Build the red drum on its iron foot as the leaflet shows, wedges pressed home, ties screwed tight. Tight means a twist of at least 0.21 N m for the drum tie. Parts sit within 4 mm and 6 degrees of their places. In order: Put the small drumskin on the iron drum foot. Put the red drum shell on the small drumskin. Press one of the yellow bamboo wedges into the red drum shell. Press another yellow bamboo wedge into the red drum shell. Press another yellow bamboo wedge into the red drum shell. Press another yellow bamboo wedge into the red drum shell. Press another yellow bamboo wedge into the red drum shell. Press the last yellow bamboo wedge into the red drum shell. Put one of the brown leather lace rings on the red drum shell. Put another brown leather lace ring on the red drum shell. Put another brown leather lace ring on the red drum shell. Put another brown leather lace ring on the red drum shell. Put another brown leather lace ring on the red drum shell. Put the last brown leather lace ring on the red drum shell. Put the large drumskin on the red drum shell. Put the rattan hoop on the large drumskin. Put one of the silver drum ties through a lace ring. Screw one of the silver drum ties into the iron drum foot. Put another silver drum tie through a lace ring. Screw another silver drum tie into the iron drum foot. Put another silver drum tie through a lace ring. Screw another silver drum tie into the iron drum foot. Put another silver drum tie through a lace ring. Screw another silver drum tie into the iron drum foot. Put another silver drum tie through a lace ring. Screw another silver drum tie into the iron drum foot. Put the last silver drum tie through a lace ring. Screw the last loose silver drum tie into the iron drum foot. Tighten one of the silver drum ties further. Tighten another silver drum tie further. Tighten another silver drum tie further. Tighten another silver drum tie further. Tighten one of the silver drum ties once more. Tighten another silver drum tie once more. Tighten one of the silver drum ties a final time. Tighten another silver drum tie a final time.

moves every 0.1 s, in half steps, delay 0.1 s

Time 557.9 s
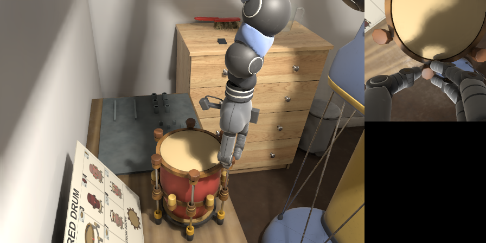C535 R531626391502600499554500584017t500482675i515519677m485522678e538471479

R502498499500602500500t500508497i500493498m500488496
R503498501500604500500e470540524
R502500499500602500500
R502498499500602500500
R504498498500602500500e473540518
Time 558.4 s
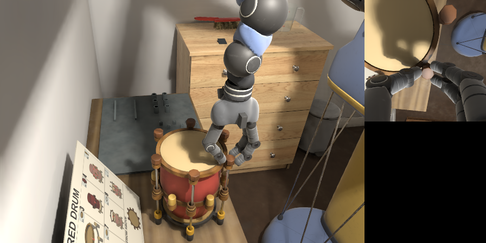C535 R531626392502600499600498506016t500482675i515519677m485522678e531481487

R504498498500602500500
R504498498500602500500e477538516
R504498498500604500500
R505500497500602500500e480538513
R504498495500598500500
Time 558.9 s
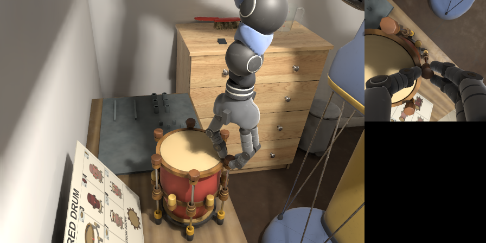C535 R532626393501600498563498423016t500481675i515518677m485521678e525490491

R504498495500598500500
R504498495500600500500t500510496m500491497e485536510
R503498496500596500500
R503498496500580500500
R503498496500562500500e489524505
